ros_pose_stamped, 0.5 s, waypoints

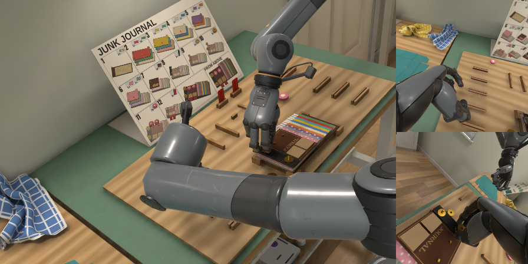R 446 111 872, 0 0 -100, -2 100 0, 15, tips 16 29 123, 25 59 124, 6 63 124, -14 43 56. L 503 348 943, -12 -62 -78, -86 -33 39, 18, tips 17 -22 107, 26 -70 109, 6 -44 75, -13 -40 67. Base. Camera 59 865 1581, 49 -63 -61, -84 -52 -14
right_pose: {position: {x: 0.4462, y: 0.1111, z: 0.8721}, orientation: {x: 0.009, y: -1.000, z: 0.000, w: 0.001}}
right_gripper: {position: 0.0153}
right_thumb: {thumb_x: 0.0162, thumb_y: 0.0294, thumb_z: 0.1233}
right_index: {index_x: 0.0246, index_y: 0.0595, index_z: 0.1243}
right_middle: {middle_x: 0.0056, middle_y: 0.0631, middle_z: 0.1245}
right_ring: {ring_x: -0.0136, ring_y: 0.0433, ring_z: 0.0561}
left_pose: {position: {x: 0.5031, y: 0.3475, z: 0.9428}, orientation: {x: 0.807, y: -0.487, z: 0.117, w: 0.313}}
left_gripper: {position: 0.0184}
left_thumb: {thumb_x: 0.0175, thumb_y: -0.0223, thumb_z: 0.1075}
left_index: {index_x: 0.0261, index_y: -0.0703, index_z: 0.1092}
left_middle: {middle_x: 0.0056, middle_y: -0.0440, middle_z: 0.0746}
left_ring: {ring_x: -0.0131, ring_y: -0.0401, ring_z: 0.0666}
base: {forward: 0.0000, left: 0.0000, turn_left: 0.000}

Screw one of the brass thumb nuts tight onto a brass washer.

right_pose: {position: {x: 0.4456, y: 0.1139, z: 0.8717}, orientation: {x: -0.330, y: -0.944, z: 0.001, w: 0.004}}
right_gripper: {position: 0.0008}
right_thumb: {thumb_x: 0.0189, thumb_y: 0.0484, thumb_z: 0.1173}
right_index: {index_x: 0.0237, index_y: 0.0498, index_z: 0.1209}
right_middle: {middle_x: 0.0056, middle_y: 0.0553, middle_z: 0.1216}
right_ring: {ring_x: -0.0134, ring_y: 0.0427, ring_z: 0.0565}
left_pose: {position: {x: 0.5029, y: 0.3474, z: 0.9429}, orientation: {x: 0.807, y: -0.487, z: 0.117, w: 0.313}}
left_gripper: {position: 0.0187}
left_thumb: {thumb_x: 0.0177, thumb_y: -0.0221, thumb_z: 0.1072}
left_index: {index_x: 0.0259, index_y: -0.0704, index_z: 0.1091}
left_middle: {middle_x: 0.0056, middle_y: -0.0439, middle_z: 0.0740}
left_ring: {ring_x: -0.0131, ring_y: -0.0401, ring_z: 0.0667}
base: {forward: 0.0003, left: 0.0000, turn_left: -0.001}
